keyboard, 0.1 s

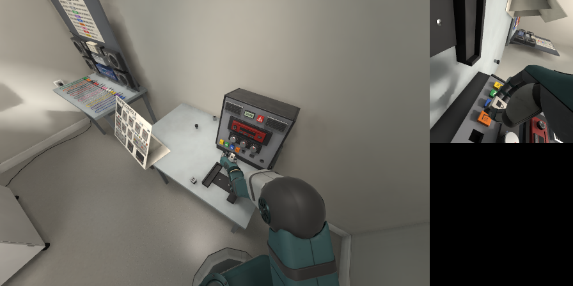R 96 677 445, 45 46 77, -84 -8 54, 18, tips 15 31 124, 21 64 125, 4 65 125. Base. Head 70 51. Camera 786, 0 78 63, 100 0 0

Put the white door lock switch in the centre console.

> d9 f2 s1 i1 l2 x15
